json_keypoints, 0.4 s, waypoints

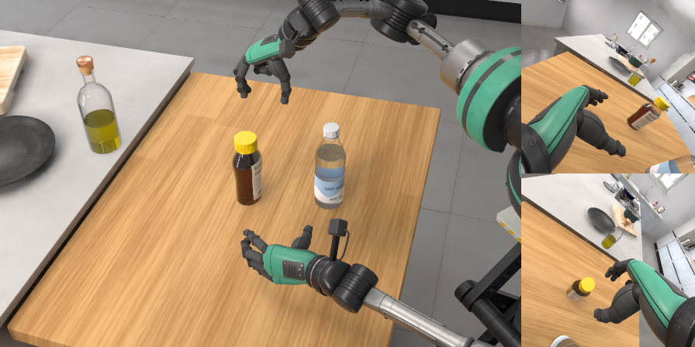R 424 -457 282, -1 -1 -100, 64 -77 0, 67, tips 15 6 124, 24 87 125, 6 88 125, -10 40 66, -21 39 59. L 505 -256 113, -33 -88 -34, -94 35 1, 96, tips 15 11 123, 21 -104 125, 4 -104 125, -13 -104 121, -28 -103 103. Camera 879 514 1028, -31 -68 -66, -89 45 -5
{"right": {"points": [424.7, -456.3, 401.8, 396.2, -423.8, 281.8, 451.7, -490.5, 281.9], "thumb": [15.2, 5.8, 124.3], "index": [24.0, 87.4, 125.5], "middle": [6.2, 87.8, 125.3], "ring": [-9.9, 40.3, 66.1], "little": [-21.1, 38.5, 59.0]}, "left": {"points": [544.8, -150.3, 153.8, 451.0, -236.0, 113.6, 559.8, -276.1, 112.6], "thumb": [14.7, 10.9, 123.2], "index": [21.4, -104.2, 124.8], "middle": [4.1, -104.0, 125.2], "ring": [-12.9, -104.4, 121.2], "little": [-28.1, -103.1, 102.9]}}

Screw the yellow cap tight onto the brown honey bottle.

{"done": true}
